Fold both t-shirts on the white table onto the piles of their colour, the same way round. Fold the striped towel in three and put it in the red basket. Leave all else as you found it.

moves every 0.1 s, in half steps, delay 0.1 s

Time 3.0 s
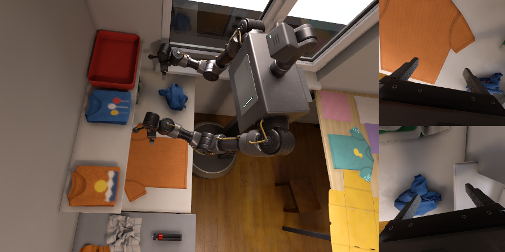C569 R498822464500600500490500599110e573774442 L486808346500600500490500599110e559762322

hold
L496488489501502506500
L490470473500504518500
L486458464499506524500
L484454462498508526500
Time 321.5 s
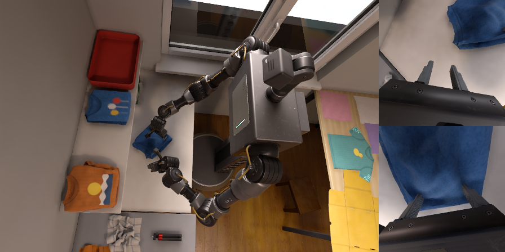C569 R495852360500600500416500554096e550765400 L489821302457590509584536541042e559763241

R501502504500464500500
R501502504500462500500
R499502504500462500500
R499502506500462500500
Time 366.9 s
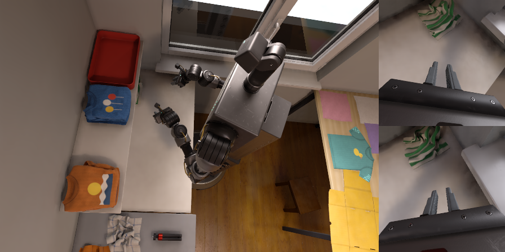C569 R514814440446583516528500596022e618781413 L492812384464578552582500557021e549782289

R500546500e500542500 L500546500e500542500
R500542500e500542500 L500542500e500542500
R500542500e500542500 L500540500e500542500
R500542500e500542500 L500542500e500542500
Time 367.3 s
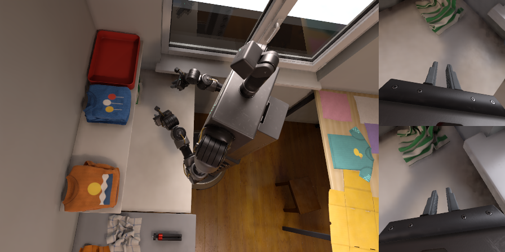C569 R514824440446583516528500596022e618790412 L492823384464578552582500557021e549791289

R500542500e500542500 L500542500e500542500
R500532500e500542502 L500534500e498542500
R500518500e498534502 L500518500e498534502
R500506500
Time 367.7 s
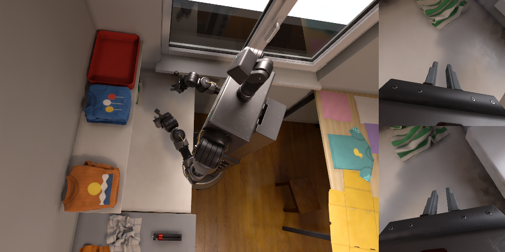C569 R514833440446583516528500596022e618799412 L492832384464578552582500557021e549800289

hold
hold
hold
hold
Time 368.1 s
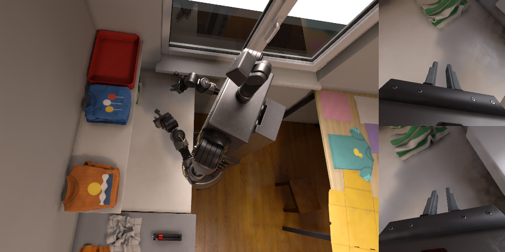C569 R514833440446583516528500596022e618801413 L492832384464578552582500557021e549802289

Le486498491
Le458496478
Le439494470
Le433492471
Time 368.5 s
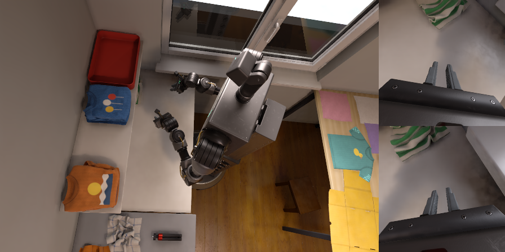C569 R514834440446583516528500596022e618801413 L492832384464578551582500557021e545801287

R495500503500500500515 L492504508500496500515e443494491
R488502508498500498500 L481508522498490498500e460498524
R480504514499500496500 L469512536497486495500
R475506519499502496500 L461514545497484495500
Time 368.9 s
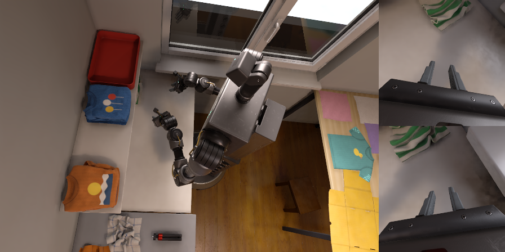C569 R512834441447583515528500596037e616801412 L489833387463579549579500561036e533800286

R473506521499502496500 L456516548497482497500
R471506520499502496500 L454518551497482497500
R471506520 L451520553497482497500
R470506522499500496500 L451520555497482497500
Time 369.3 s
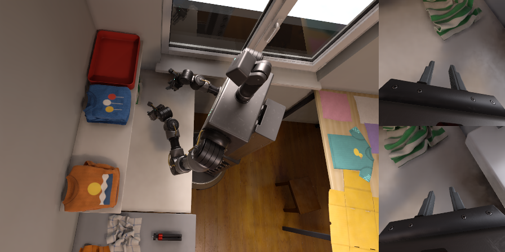C569 R507835445450585516530500595037e608802413 L479837398459581542571499571036e527800300

R470504522 L453518555497484497500
R468504522499502496500 L451518553497482495500
R471506520499502496500 L454516549497482497500
R473506521499502496500 L458516548497482497500e474472572
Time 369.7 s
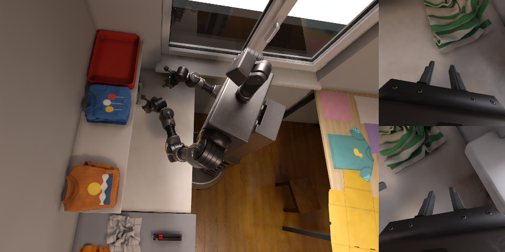C569 R500836450453587515530500595037e599802414 L469842409456583534560499580036e523797317

R478504518 L464514541497484497500e475472564
R480502514499502496500 L468512534498484498500e479472557
R486502507 L476508523498486498500e484476544
Le491488521
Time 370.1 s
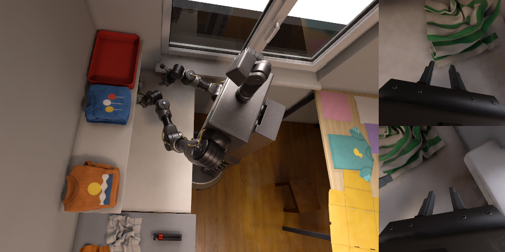C569 R495837453455588515531500595037e592802417 L461845418454584527550500587036e518791332

R500500500
hold
hold
L494508507500496498500e492492510
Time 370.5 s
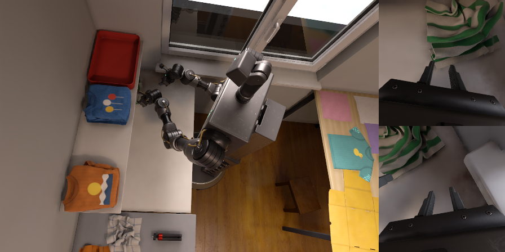C569 R495837453455588515531500595037e591801418 L461845418454585526549500587036e516789334

L489518512498492498500e485484521
L489522514498490498500e484480527
L489524512498492498500e484480525
L492520508500496500500e487484520
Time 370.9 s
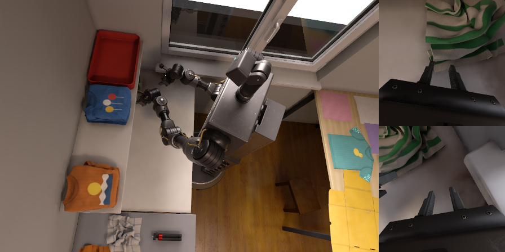C569 R495837453456588515531500595037e591801418 L459849421454586522544500590036e514786338

L493518505e491490512
L493516503e492492508
L495512503e492494506
hold
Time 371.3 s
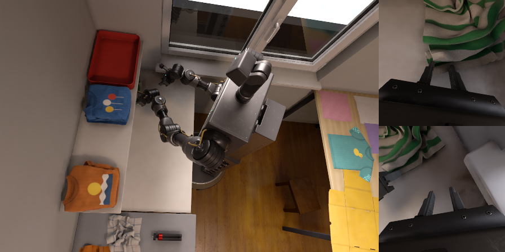C569 R495837453455588515531500595037e591801418 L457852422453585522543500591036e512783342

hold
hold
L502506500500500498490
L502506502500500498490
L502506502498500500490
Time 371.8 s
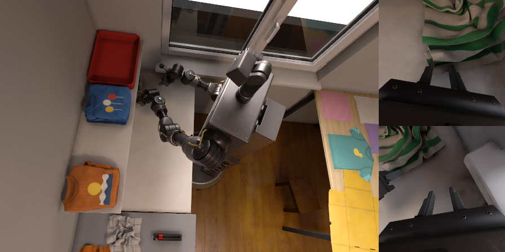C569 R495837453455588515531500595037e591801418 L457852422453585522542500591035e511783342

L500506500498500500496
hold
hold
hold
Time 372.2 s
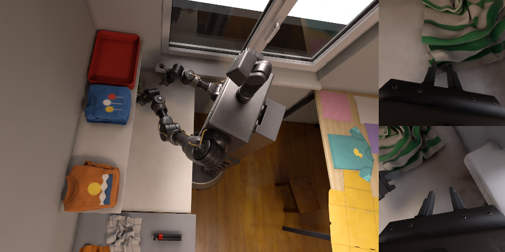C569 R495837453455588515531500595037e591801418 L457853423453586522542500591024e511782343

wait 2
L502506500500500500490
L502506502500500500490
L504506501500500498497
hold
